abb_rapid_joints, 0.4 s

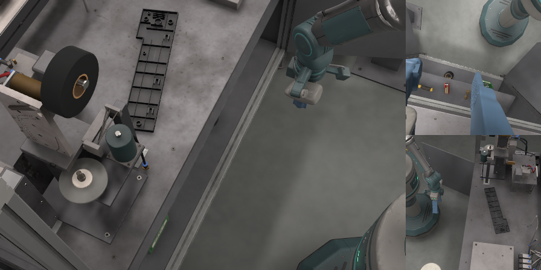R joints 30 28 121 0 31 -30, 421 -227 878, 0 0 -100, 0 100 0, 90. Torso joints 161. Camera 329 428 1968, 22 -39 -89, -90 -43 -3
MoveAbsJ [30.2,27.6,121.3,0.1,31.1,-30.2], vmax, fine, tool0;
g_MoveTo 90.0;
Set_torso [161.0];

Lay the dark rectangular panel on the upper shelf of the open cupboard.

MoveAbsJ [30.2,27.1,121.3,0.1,31.6,-30.3], vmax, fine, tool0;
Set_torso [118.7];
